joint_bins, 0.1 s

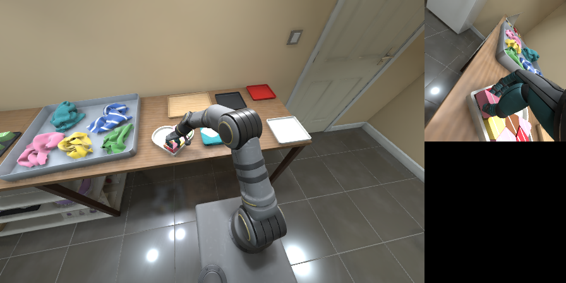R joints -9 37 15 94 42 34 -90, 491 267 64, 2 3 -100, 24 97 3, 19, tips 13 21 105, 18 51 105, 4 55 105. Torso joints 562. Base. Head -10 52. Camera 14 146 677, 61 -11 -79, -17 -98 0

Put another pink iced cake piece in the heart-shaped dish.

128 129 128 128 128 127 127 15 128 128 128 128 128 128 128 128 128 128 128 128 128 128 128
